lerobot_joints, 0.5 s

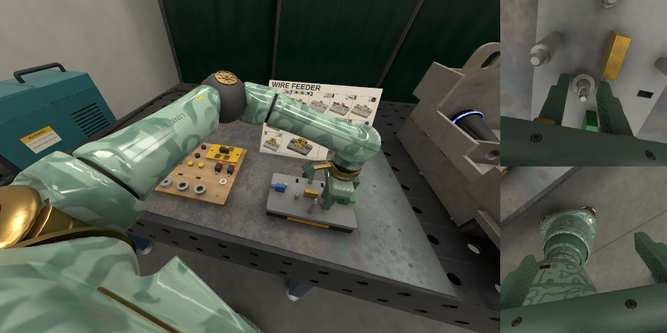R joints 136 50 -88 123 -97 127 -148, 335 -195 333, 0 0 -100, 0 -100 0, 110. L joints 106 11 -109 83 125 -87 25, 512 27 72, 0 0 -100, 93 36 0, 32. Torso joints 301. Base. Head 35 44. Camera 148 47 490, 59 41 -70, 57 -82 0
{"right_j1.pos": 136.2, "right_j2.pos": 49.9, "right_j3.pos": -88.1, "right_j4.pos": 123.0, "right_j5.pos": -97.4, "right_j6.pos": 126.8, "right_j7.pos": -147.6, "right_grip.pos": 100, "left_j1.pos": 105.8, "left_j2.pos": 11.2, "left_j3.pos": -109.3, "left_j4.pos": 82.8, "left_j5.pos": 124.7, "left_j6.pos": -87.0, "left_j7.pos": 25.4, "left_grip.pos": 29, "t1.pos": 300.6, "forward.pos": 0.0, "left.pos": 0.0, "turn_left.pos": 0.0, "pan.pos": 35.0, "tilt.pos": 44.1}

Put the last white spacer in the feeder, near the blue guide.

{"right_j1.pos": 136.2, "right_j2.pos": 49.9, "right_j3.pos": -88.2, "right_j4.pos": 122.9, "right_j5.pos": -97.4, "right_j6.pos": 126.8, "right_j7.pos": -147.6, "right_grip.pos": 100, "left_j1.pos": 112.9, "left_j2.pos": 22.8, "left_j3.pos": -108.3, "left_j4.pos": 95.0, "left_j5.pos": 129.1, "left_j6.pos": -91.1, "left_j7.pos": 26.8, "left_grip.pos": 32, "t1.pos": 300.7, "forward.pos": 0.0, "left.pos": 0.0, "turn_left.pos": 0.0, "pan.pos": 35.0, "tilt.pos": 44.1}
